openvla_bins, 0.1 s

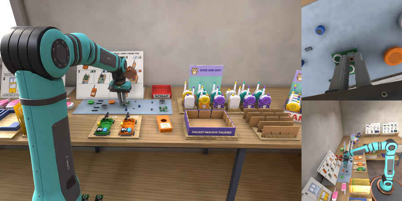R -161 4 1131, 4 83 55, -99 -6 16, 11. Base. Camera 523, -2 -90 -43

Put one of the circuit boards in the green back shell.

124 125 112 128 126 127 17 128 128 128
